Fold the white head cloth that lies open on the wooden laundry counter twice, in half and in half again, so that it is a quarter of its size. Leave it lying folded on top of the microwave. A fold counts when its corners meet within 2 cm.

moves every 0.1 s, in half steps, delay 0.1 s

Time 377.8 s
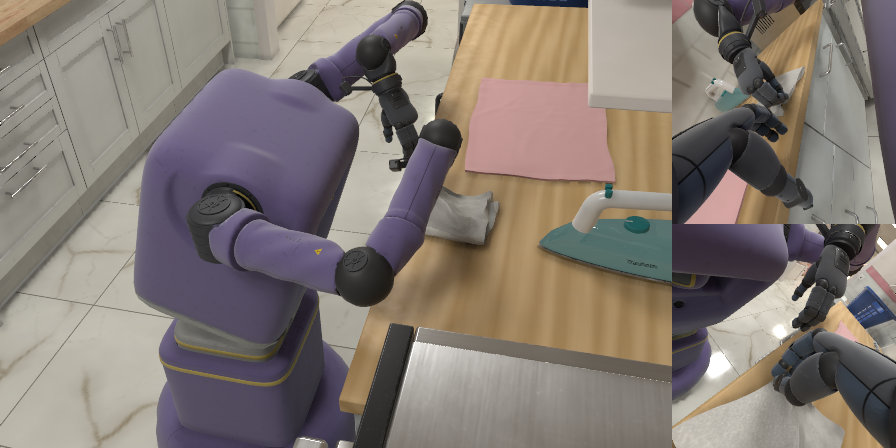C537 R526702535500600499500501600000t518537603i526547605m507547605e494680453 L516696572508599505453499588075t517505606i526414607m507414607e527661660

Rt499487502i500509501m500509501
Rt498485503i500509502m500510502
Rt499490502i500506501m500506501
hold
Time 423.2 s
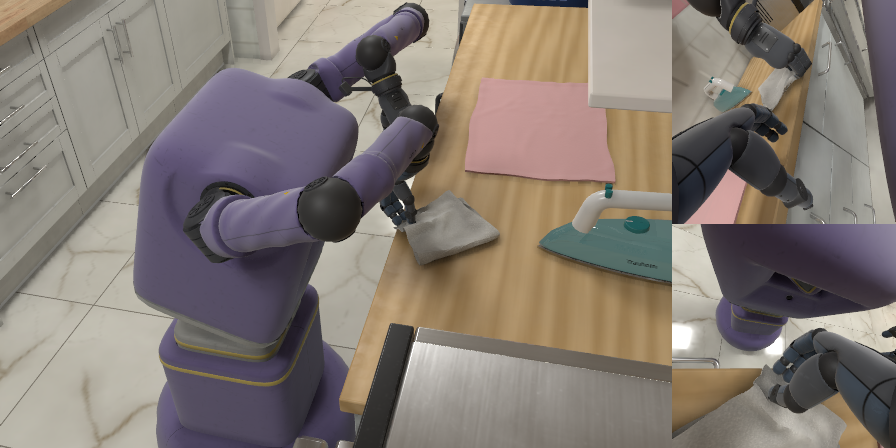C537 R516703518526591469445540573016t516524606i526556607m507556607e483649455 L516696572508599507452498588075t517505606i526415607m507415607e528663660

R505486492493500500500m500515503
R509474487490502496500i500501500m500512502
R515466481488506492500i500495498
R517464480487506491500i500491498m500496499
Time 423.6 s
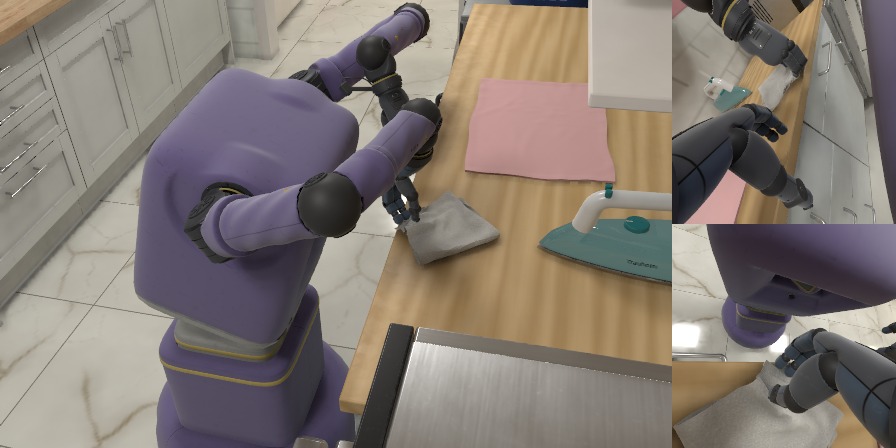C537 R518699515527589462447547571025t516524606i526565609m507565609e482647456 L515696572508599507452498588075t517505606i526415607m507415607e528663660

R515472484488504492500m500493498e494480513
R509482489492502495500i500493498m500493498
R503490495497502498500
hold
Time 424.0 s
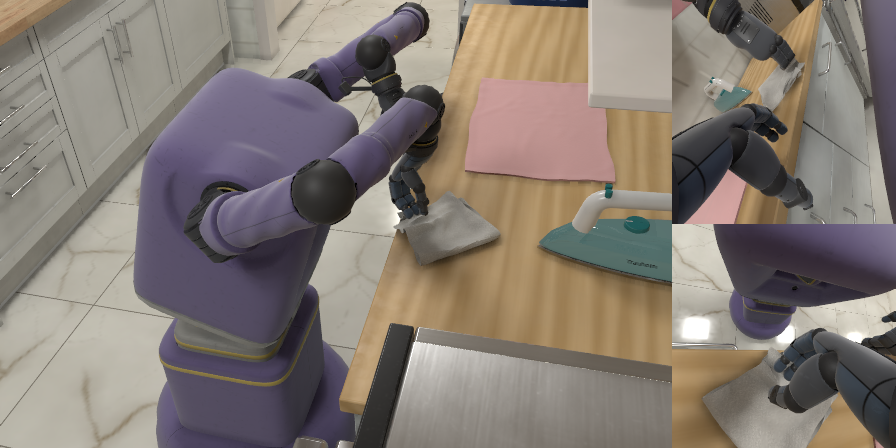C537 R521694512530585456451553569018t516524606i526557607m507557607e481643458 L515696572508599507452498588075t517505606i526415607m507415607e528662660

hold
hold
hold
R491494511510498506500t500488500i500511500m500511500
R485490524520496513500t500494500i500506500m500506500
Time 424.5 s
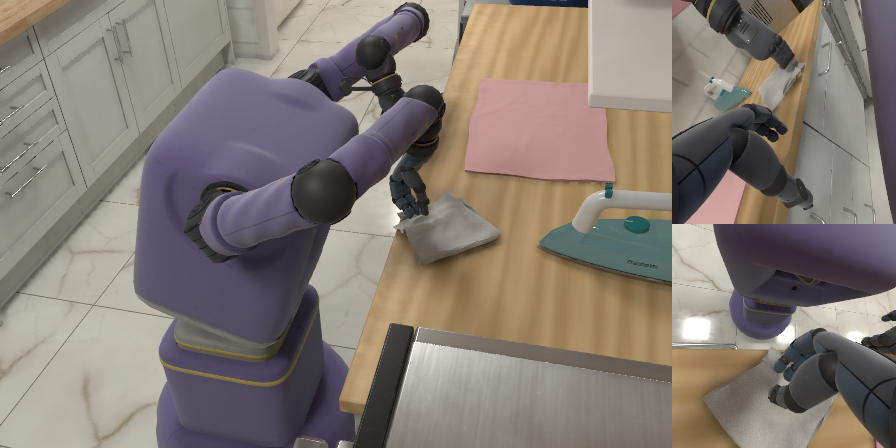C537 R520694513528587459449550570021t516522606i526558607m507558607e481644457 L515696572508599507452498588075t517505606i526415607m507415607e528663660

R485494531525494516500t500484500i500516500m500516500
R484502533525494516500t500487500i500512500m500512500
R486516526520496513500
R489528517511498509500
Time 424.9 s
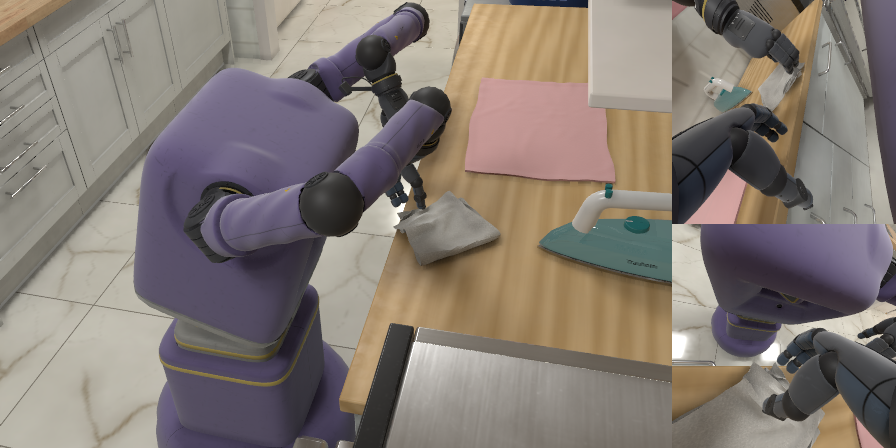C537 R517696520519595476442531576052t516507606i526574607m507574607e484649456 L515696572508599507452498588075t517505606i526415607m507415607e528663660

R494530510506498506500e508514498
R498528503e506510499
R500516496e505512496
R504506490
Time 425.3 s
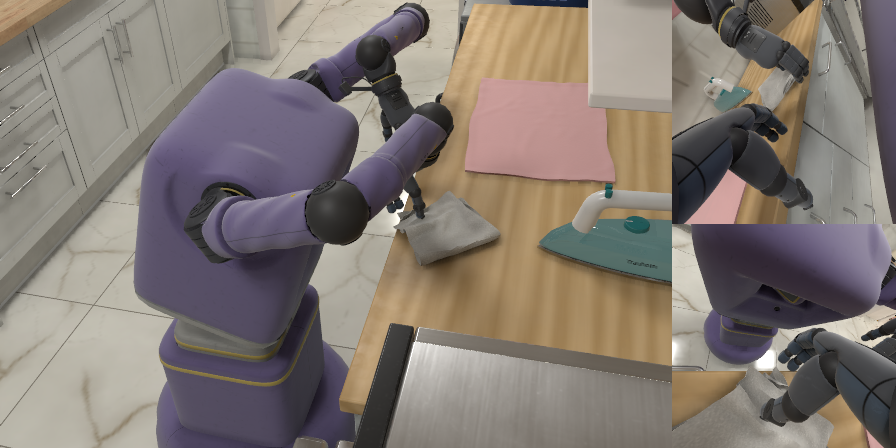C537 R517702521516596478441527576055t516505606i526575607m507575607e485652455 L515696572508599507452498588075t517505606i526415607m507415607e528663660

R506500490
R506496490
R506492490
R504490490
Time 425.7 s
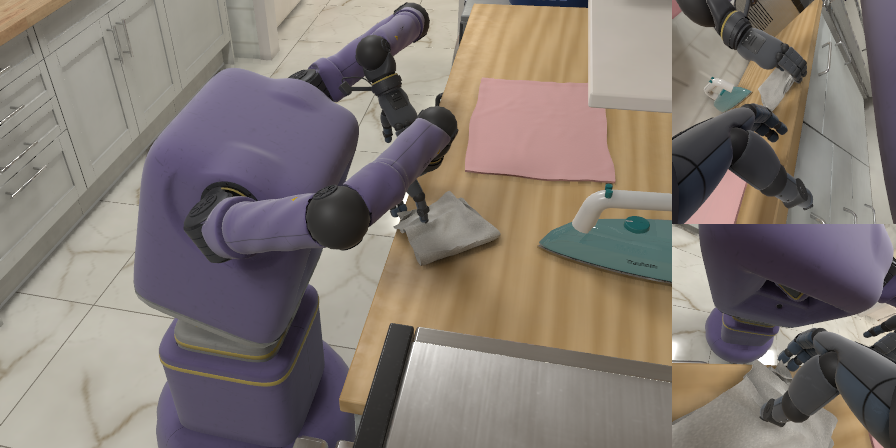C537 R519701519517596478441527576055t516504606i526575607m507575607e485653454 L515696572508599507452498588075t517505606i526415607m507415607e528663660

R503488492
R504488493
R505488492
R505490492
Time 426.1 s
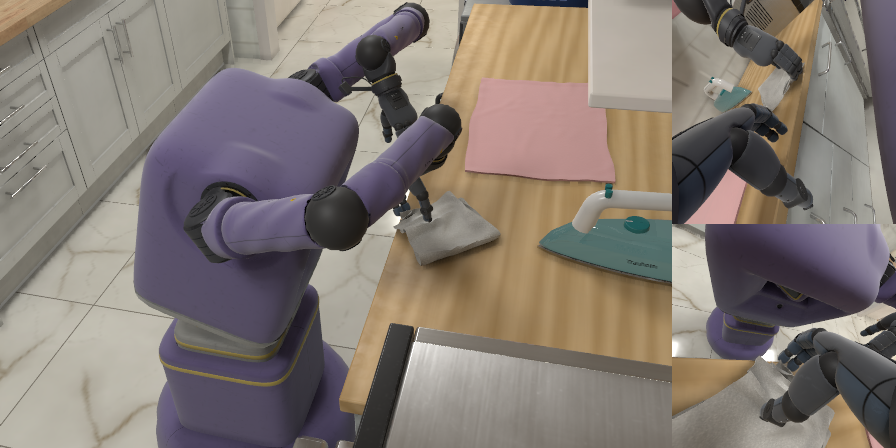C537 R520699517517596478441527576055t516504606i526575607m507575607e485653454 L515696572508599507452498588075t517505606i526415607m507415607e528663660

R502494494
hold
R498498499
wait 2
R502498497
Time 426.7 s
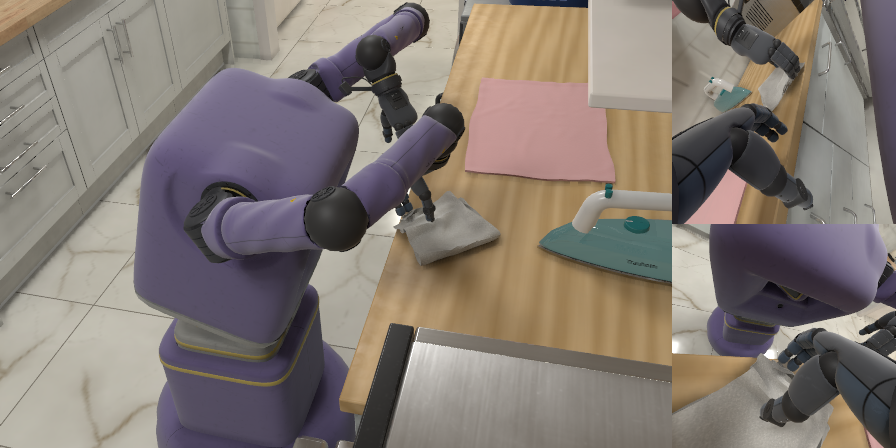C537 R521699516517596478441527576055t516504606i526575607m507575607e485653454 L515696572508599507452498588075t517505606i526415607m507415607e528663660

R507498493
R510498492
R509500494
R505504496
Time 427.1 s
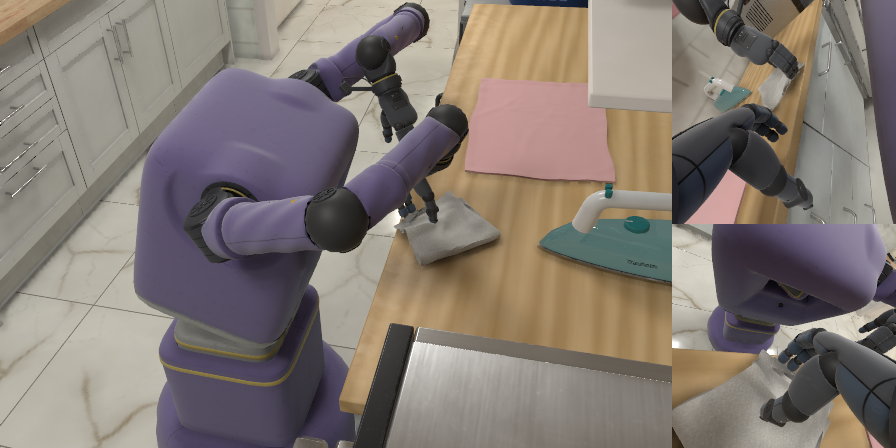C537 R523699515516596478441527576055t516504606i526575607m507575607e485654454 L515696572508599507452498588075t517505606i526415607m507415607e528663660

R502508497
R501510498
R500508500e502502501
hold
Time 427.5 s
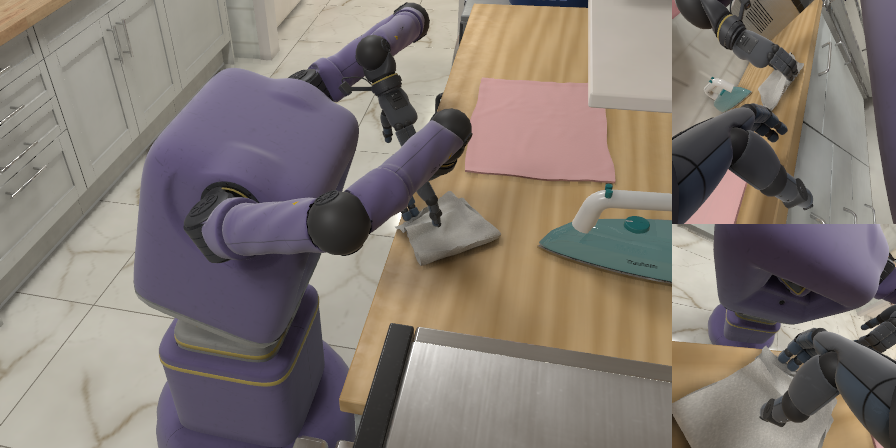C537 R523701514516596478441527576055t516504606i526575607m507575607e485654454 L515696572508599507452498588075t517505606i526415607m507415607e528663659

R497498501
Ri500501499m500501499
hold
R498500499
R498504499
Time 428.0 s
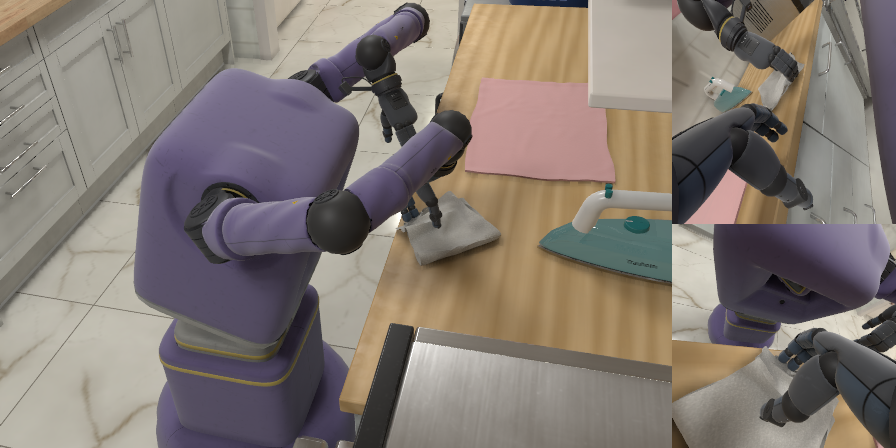C537 R523701514517596478441527576056t516504606i526575606m507575606e485654454 L515696572508599507452498588075t517505606i526415607m507415607e528663659

R497508501
R497508501i500500501m500500501
R498506499
hold
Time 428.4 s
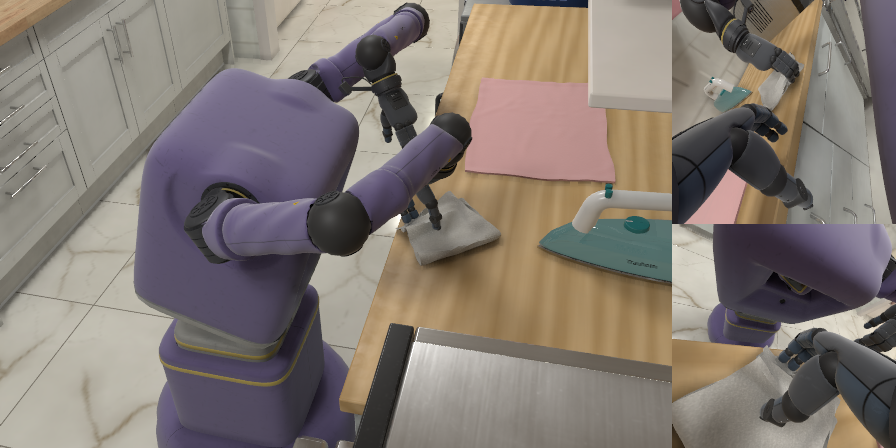C537 R523703514516596478441527576055t516504606i526575606m507575606e485655453 L515696572508599507452498588075t517505606i526415607m507415607e528663659

hold
R498508499
R498512499
R499516497i500502500m500502500
hold
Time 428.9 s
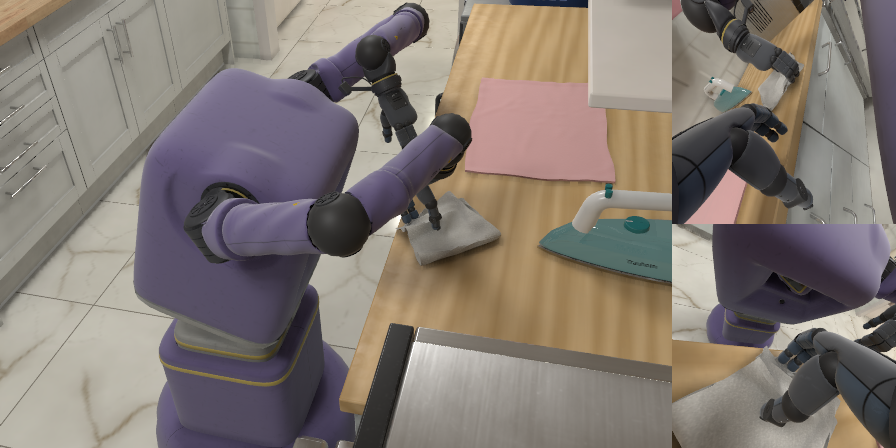C537 R523703515516596479441526576054t516504606i526573606m507573606e486655453 L515696572508599507452498588075t517505606i526415607m507415607e528663659

R500516496i500504501m500504501
R500518496
Ri500505501m500505501
hold
Ri500506501m500506501
Ri500506501m500506501
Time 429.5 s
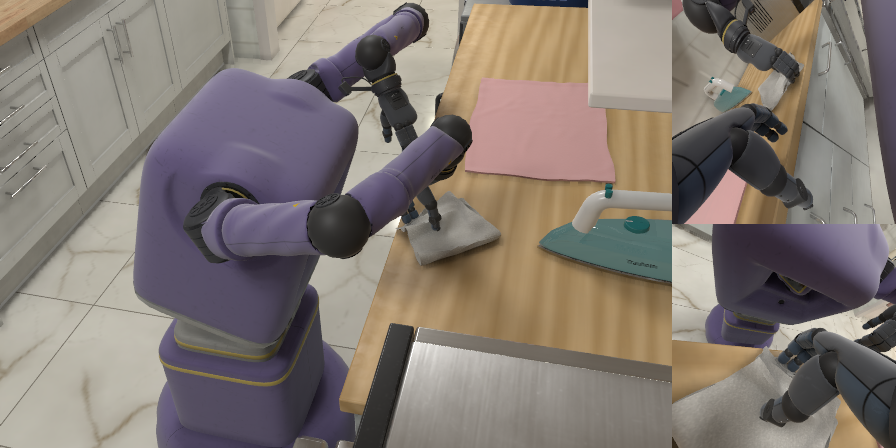C537 R523703515515597480441525576054t516504606i526573606m507573606e486656453 L515696572508599507452498588075t517505606i526415607m507415607e528663659

Ri500507502m500507502
R498498499498500499500
R499498497497500498500
R498502499496500495500i500505500m500505500
R497504501496500495500m500502500
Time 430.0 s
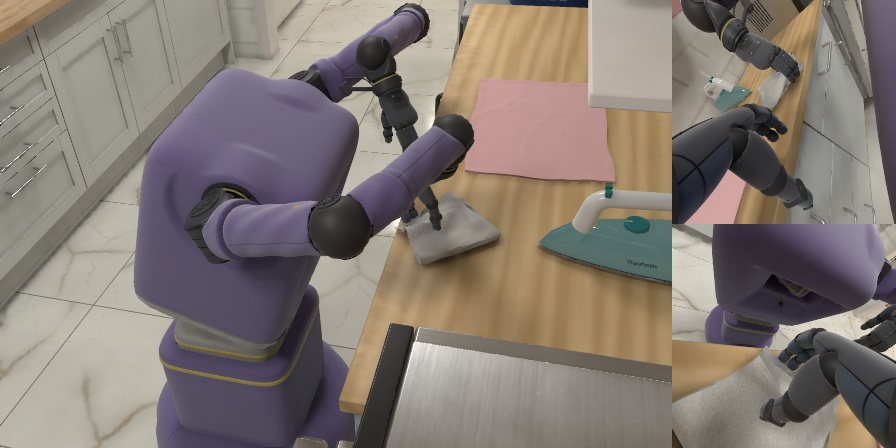C537 R523702514515597480441525576058t516504606i526578608m507578608e486656453 L516696572508599507452498588075t517505606i526415607m507415607e528663659

hold
Ri500502500m500501500
hold
R498500499i500501500m500500499
R498494499
R496490495m500499500
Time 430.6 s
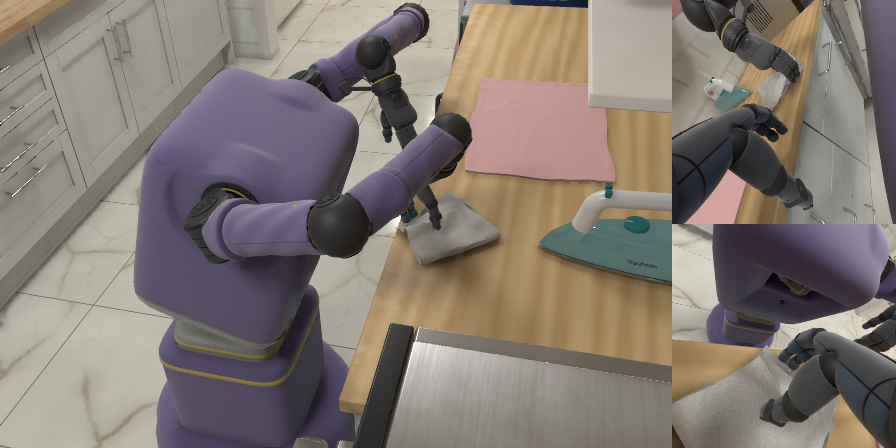C537 R523702514516596479441527576058t516504606i526578607m507578607e486655453 L515696572508599507452498588075t517505606i526415607m507415607e528663659

R491490487i500500499m500498500
R491496487i500498500
R495504492m500498500
R499506497
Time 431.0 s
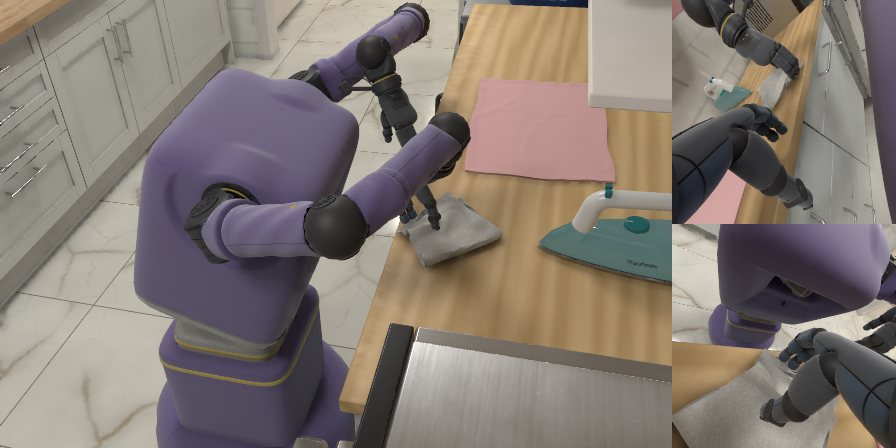C537 R522701512517596478441528576057t516504606i526577607m507577607e484655451 L515696572508599507452498588075t517505606i526415607m507415607e528663659

Ri500499500
hold
hold
R497502501
R497506501
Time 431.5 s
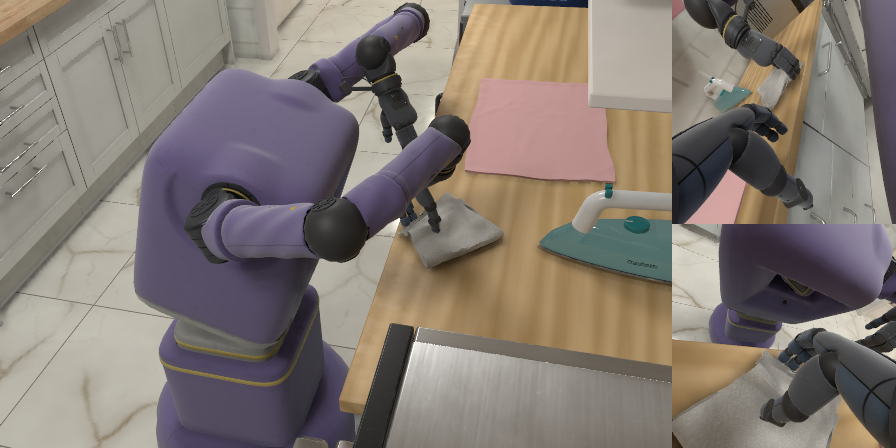C537 R523702512517596478441527576056t516504606i526576607m507576607e484656451 L515696572508599507452498588075t517505606i526415607m507415607e528663659

R498508499
R498510499
R499512497
R499512497m500501500
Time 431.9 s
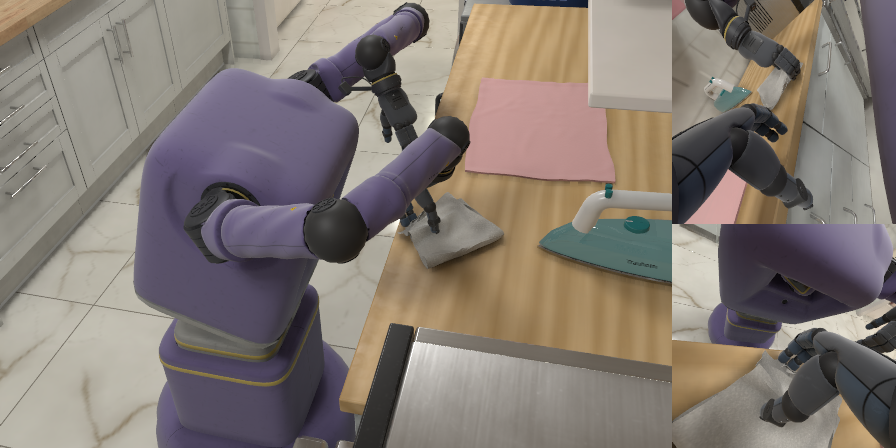C537 R522703512517596479441527576055t516504606i526575606m507575606e484656451 L515696572508599507452498588075t517505606i526415607m507415607e528663659

hold
Rm500502500
hold
Ri500502501m500503501
Ri500503501
R498496499498500499500
R499494497m500504501
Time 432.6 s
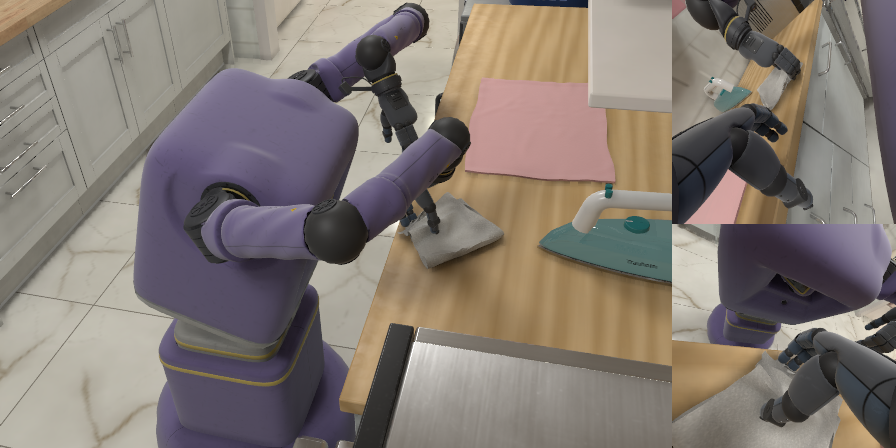C537 R522703512516597479441526576055t516504606i526574606m507574606e485657451 L515696572508599507452498588075t517505606i526415607m507415607e528663659

R498484499497500498500i500502500m500502500
R497466498i500500499m500499500
R497454501i500499500
R497452501e495478511
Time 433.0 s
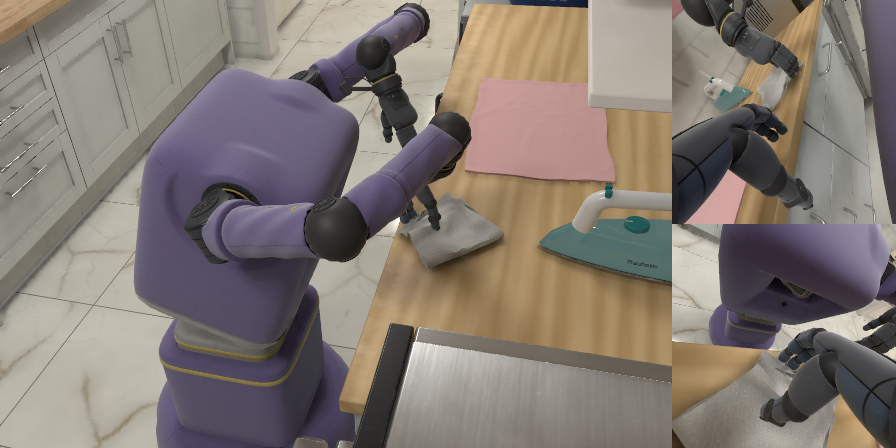C537 R523699512516596478441527576057t516504606i526577607m507577607e484655452 L515696572508599507452498588075t517505606i526415607m507415607e528663659

R497462501i500499500m500499500
hold
R498494499
hold
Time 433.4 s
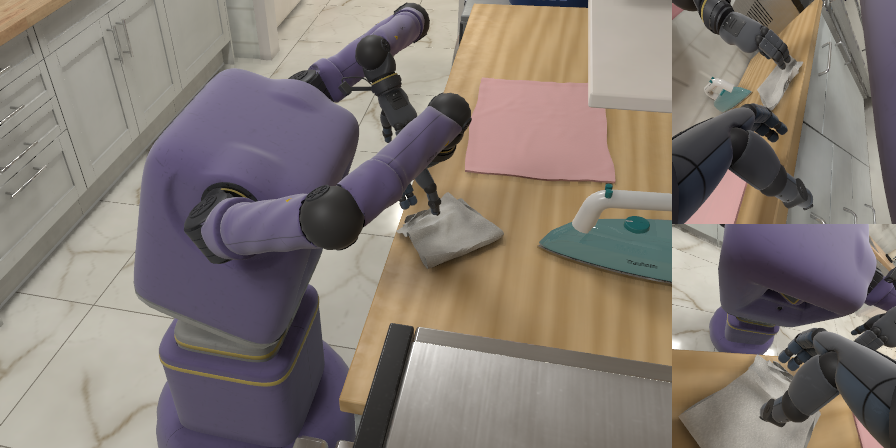C537 R522692512517596478441528576056t516504606i526576607m507576607e483652453 L515696572508599507452498588075t517505606i526415607m507415607e528663659

hold
R490490496503512499500i500501500m500501500
R481484493506528499500t500498500i500503500m500503500
R473488487508544498500
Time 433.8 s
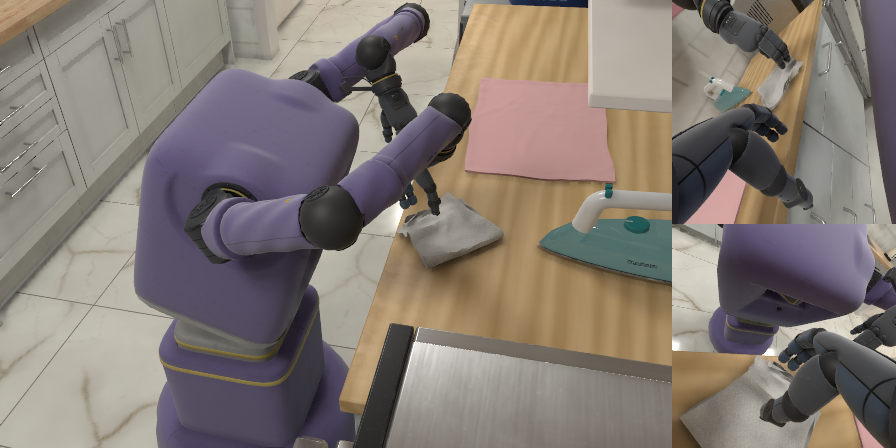C537 R521691511515596478446527580056t516504606i526576607m507576607e480651451 L515696572508599507452498588075t517505606i526415607m507415607e528663659

R467498484511554498500t501496500i500504500m500504500e448502451
R467504481513560499500e438500449
R464504482513560499500t500496500i500504500m500504500
R464504482511560498500
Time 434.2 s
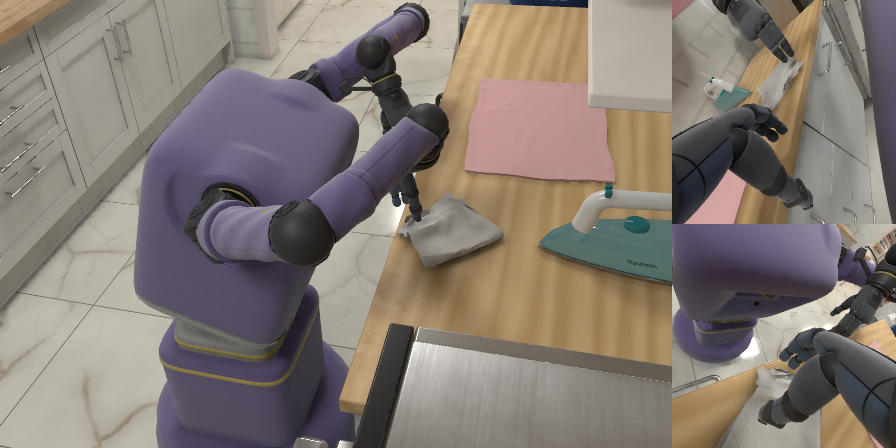C537 R516691508509598481478521595063t517501606i526579607m507579607e471651442 L515696572508599507452498588075t517505606i526415607m507415607e528663660

R466504483511562498500t500496500i500504500m500504500
R464504482513560499500
R464506482513560499500t500496500i500503500m500503500e438528460
R464506482513562499500e442534465
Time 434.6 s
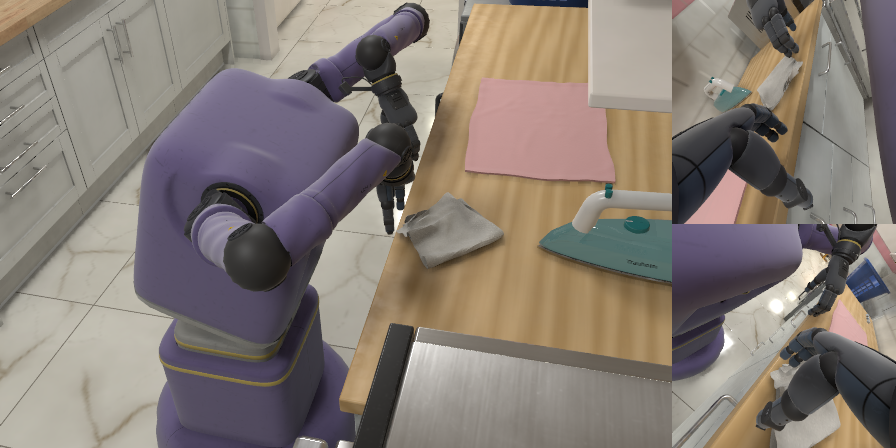C537 R507692504503599488529511595072t517497606i526584607m507584607e452655431 L515696572508599507452498588075t517505606i526415607m507415607e528663660

R466504483513560499500t500497500i500503500m500503500e446534470
R466502483511556498500e451534476
R469502485510552499500t500499500i500503500m500503500e462534481
R477502488509540501500t500499500e473526487
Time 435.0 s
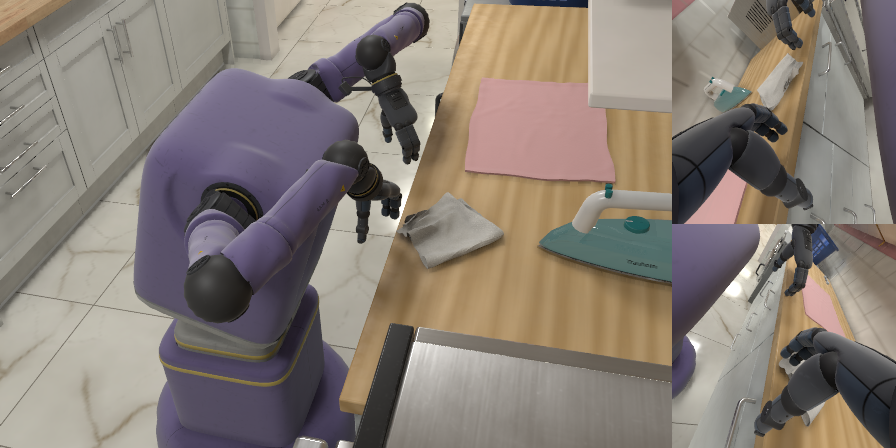C537 R500694501501600495563503577077t517493606i526586607m507586607e443660426 L515696572508599507452498588075t517505606i526415607m507415607e528663659

R484502492504528500500e482516491
R490500496503514499500e492508497
Re497500501
hold
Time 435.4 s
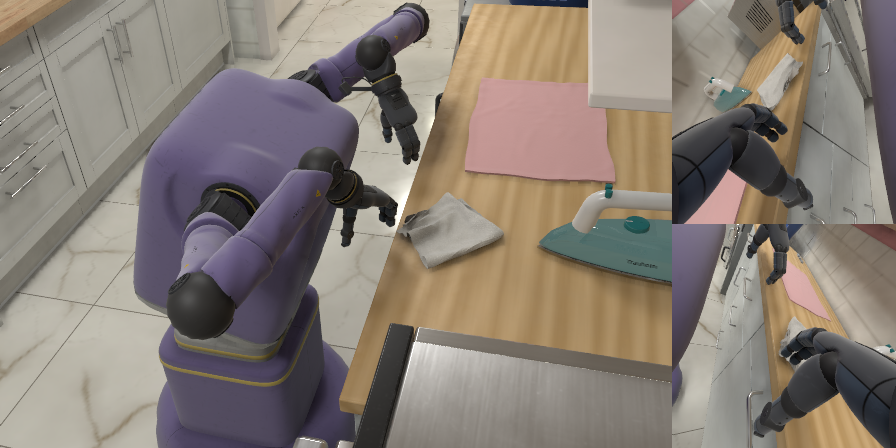C537 R497694499500600500579500561080t517493605i526588607m507588607e438665424 L515696572508599507452498588075t517505606i526415607m507415607e528663659

hold
hold
hold
R507496519503500502500 L507498478501496503500
R516496534506500506500 L516498456503492507500
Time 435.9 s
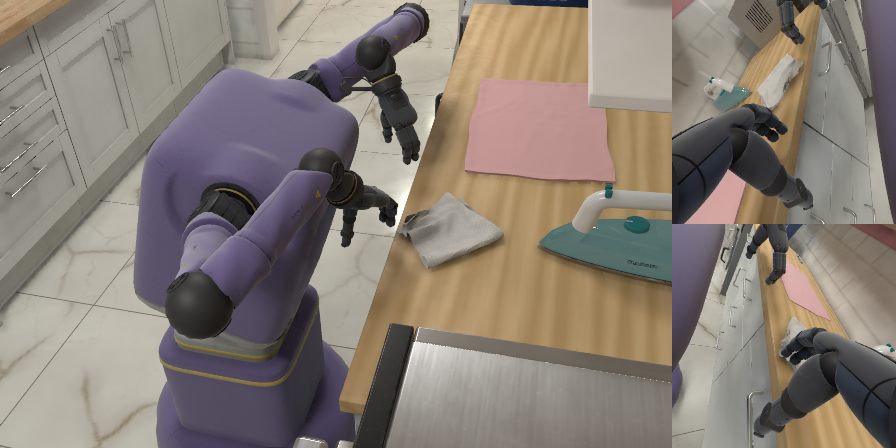C537 R497694499500600500579500561080t517492605i526588607m507588607e439663424 L515696572508599507452498588075t517505606i526415607m507415607e529662657

R523498538507500507500 L520498446504490509500
R523498538508500505500 L518498445504490509500
R522498540508500505500 L518498445502490508500
R523502538508500505500 L520498446502490508500
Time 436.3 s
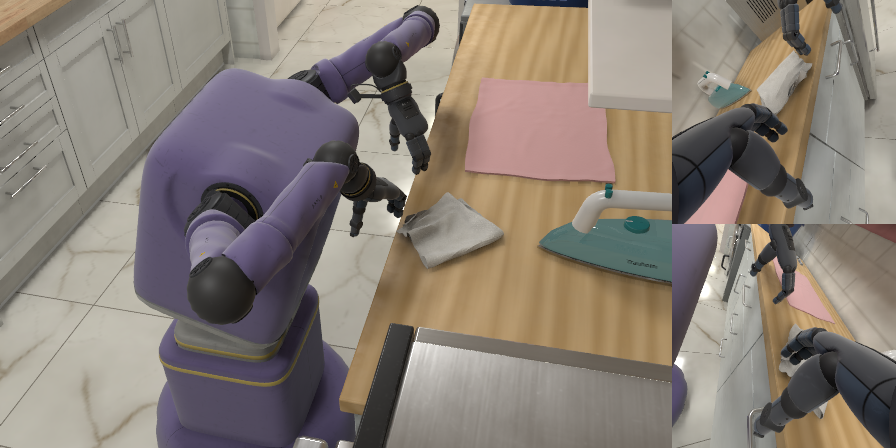C537 R502694507495600505579500561080t517492605i526588607m507588607e446660427 L519696561501600510447492584075t517505606i526415607m507415607e533660647

R522504536507500504500 L522500447502490508500
R521504530505500503500 L521502449502490508500
R517504525503500502500 L519502455501492506500e508500453
R515504521503500502500 L516504463501494503500e504496467
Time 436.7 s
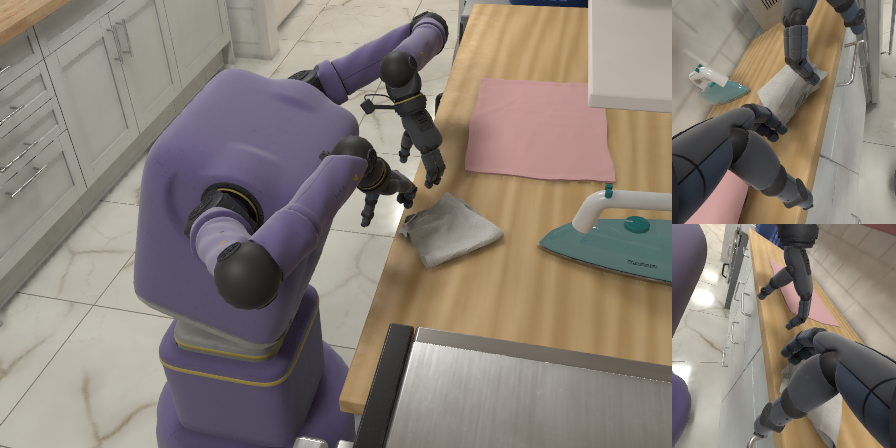C537 R507695514492599510579501561080t517492605i526588607m507588607e455657431 L524697549493599512441487580075t517505606i526415607m507415607e536660634

R514506519 L516506472501498503500e504502472
R514506516 L514506478
R508504510 L508504488
R501500503
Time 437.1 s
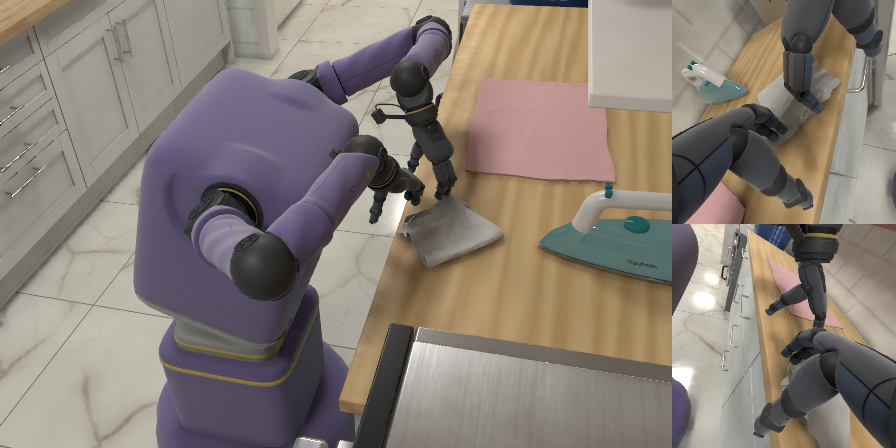C537 R511697518491599511579501561080t517492605i526588607m507588607e460656433 L528698542491599512440485578075t517505606i526415607m507415607e537660628

hold
hold
R508502503 L503498502
R517508504 L506498502
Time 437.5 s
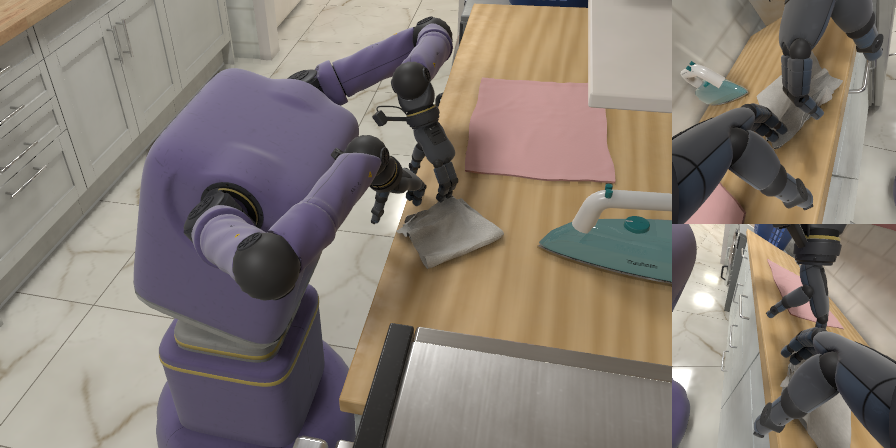C537 R511697518491599511579500561080t517492605i526588607m507588607e460656433 L528698542491599512440485578075t517505606i526415607m507415607e537660628

R512516503 L506502502500498500500
R502518501e504504500 L501504503
R496516502 L496502502
R499512502 L497500501
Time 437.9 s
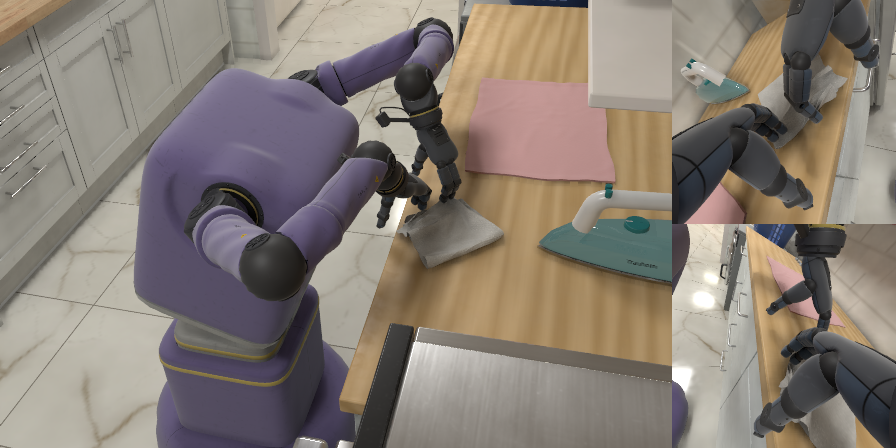C537 R513701518490599511579501561080t517492605i526588607m507588607e462657434 L529699542491599512439485578075t517505606i526415607m507415607e538661628

R499506502
hold
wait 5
R498496503
hold
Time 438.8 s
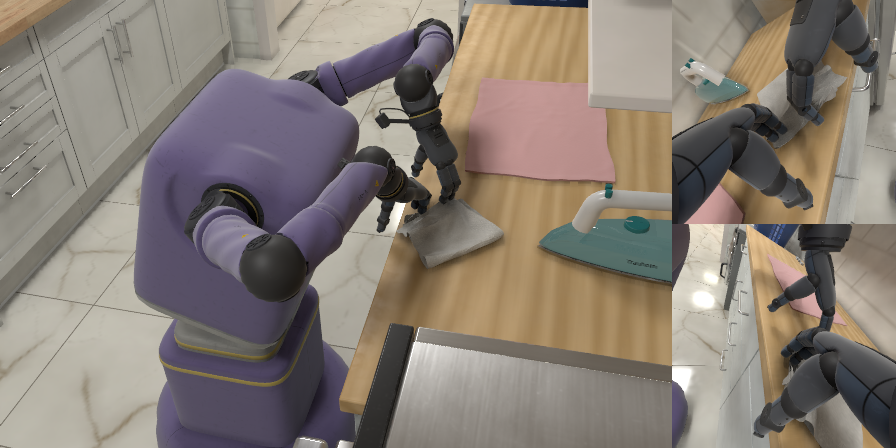C537 R513703519491599511579501561080t517492605i526588607m507588607e463657434 L529700542491599512439485578075t517505606i526415607m507415607e538661628

R499498502
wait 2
R499500502
hold
R497502501
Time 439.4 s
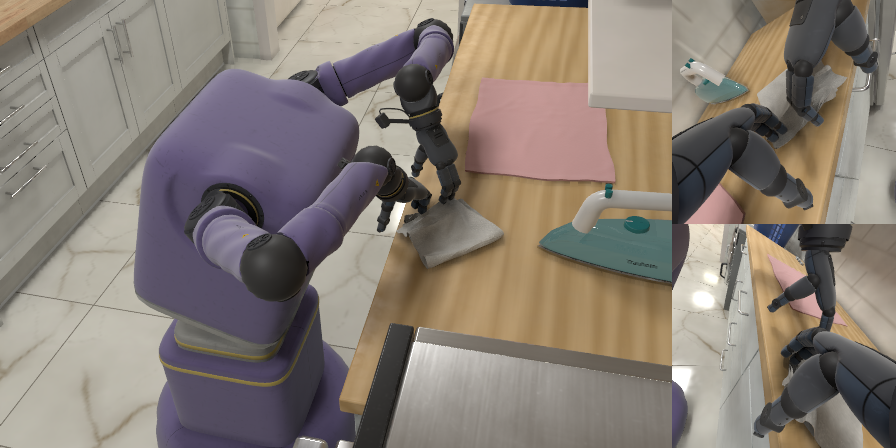C537 R513703519491599511579500561080t517492605i526588607m507588607e463657434 L529700542491599512439485578075t517505606i526415607m507415607e538661628

hold
R499500502
R499500502
hold
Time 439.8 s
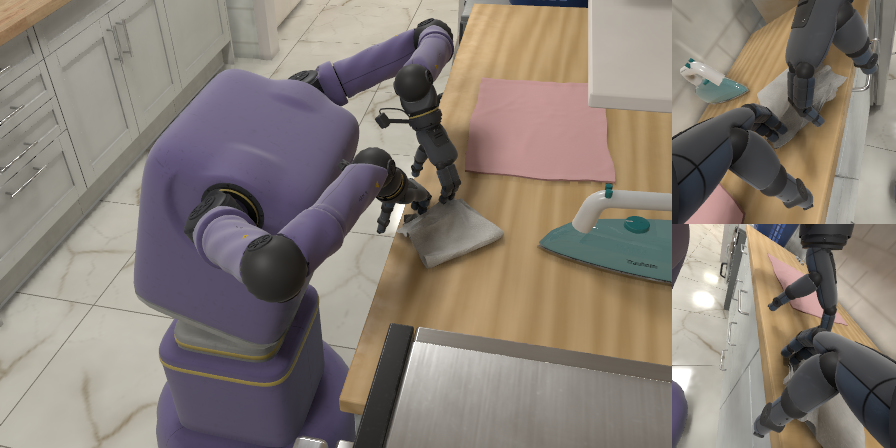C537 R513704519491599511579500561080t517492605i526588607m507588607e463658434 L529700542491599512439485578075t517505606i526415607m507415607e538661628

R497500501
hold
R499500502
R498502503
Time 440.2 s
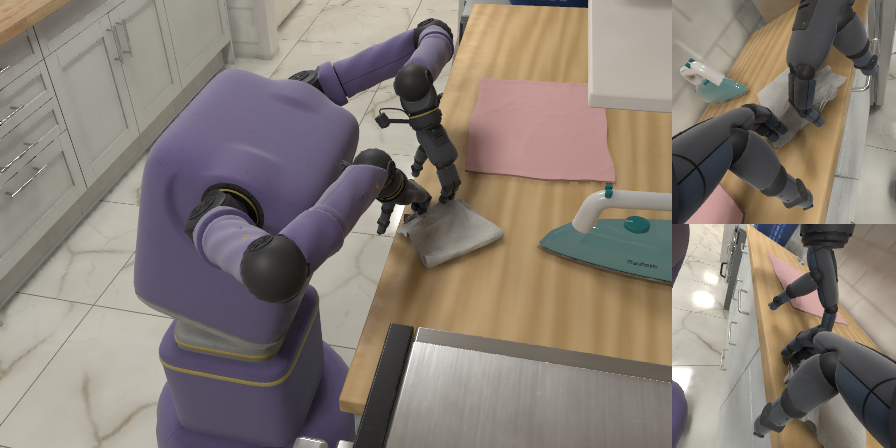C537 R513704519491599511579500561080t517492605i526588607m507588607e463658434 L529700542491599512439485578075t517505606i526415607m507415607e538661628

hold
hold
hold
L499504502
R497502501 L497510501
